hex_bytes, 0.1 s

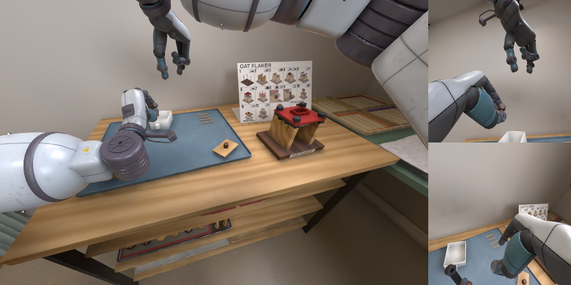R -137 109 518, -22 97 15, 56 0 83, 26, tips 21 26 153, 22 90 155, 9 54 93. L -220 217 479, -1 44 90, 40 82 -40, 4, tips 22 -42 153, 24 -76 155, 9 -56 78. Camera 400, 0 62 78, 100 0 0

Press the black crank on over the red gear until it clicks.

801800800800800800C7880080080080080080080080080085D81A80D8727FF837FFF800800800800800800800800800
